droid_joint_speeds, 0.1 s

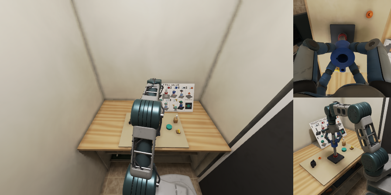R joints -63 83 22 84 3 74 33, 524 -2 206, 0 -1 -100, 56 -83 1, 50, tips 0 -34 156, 36 0 157, 0 35 157, -33 0 157. Torso joints 589. Base. Camera 25 147 756, 79 -15 -60, -18 -98 0

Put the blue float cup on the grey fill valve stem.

[-0.02, 0.01, 0.03, 0.04, 0.00, -0.09, 0.10, 0.78, 0.000, 0.000, 0.000, 0.000, 0.000, -0.010, 0.000, 0.000, 0.000, 0.000, 0.000, 0.000, 0.000, 0.000, 0.000, 0.00]
